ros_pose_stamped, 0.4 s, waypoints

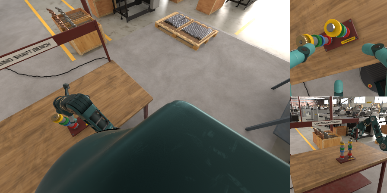R 511 26 310, 38 10 -92, -82 -41 -39, 94, tips 0 -55 153, 48 27 152, -48 27 153. Base. Camera 71 -51 852, 31 -38 -87, -78 -63 0
pose: {position: {x: 0.5114, y: 0.0256, z: 0.3102}, orientation: {x: -0.830, y: 0.521, z: -0.139, w: 0.145}}
gripper: {position: 0.0936}
thumb: {thumb_x: 0.0000, thumb_y: -0.0554, thumb_z: 0.1527}
index: {index_x: 0.0476, index_y: 0.0275, index_z: 0.1523}
middle: {middle_x: -0.0476, middle_y: 0.0275, middle_z: 0.1527}
base: {forward: 0.0000, left: 0.0000, turn_left: 0.000}

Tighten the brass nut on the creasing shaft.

finished: true
